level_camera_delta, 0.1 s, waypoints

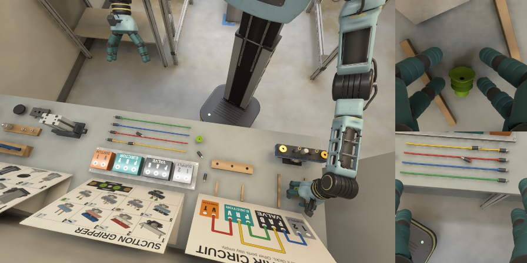R -276 517 483, -5 74 -67, -100 0 7, 112, tips 19 -66 131, 19 66 131, -19 66 131, -19 -66 131. L 372 776 -5, -9 99 -14, -84 0 55, 36, tips 19 26 131, 19 -26 131, -19 -26 131, -19 26 131. Base. Camera 803, -4 94 34, 100 4 0

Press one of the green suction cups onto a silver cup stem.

R500500500500500500500t500500500i500500500m500500500r500500500 L500502500500500499499i500500500m500500500r500500500 B500501500
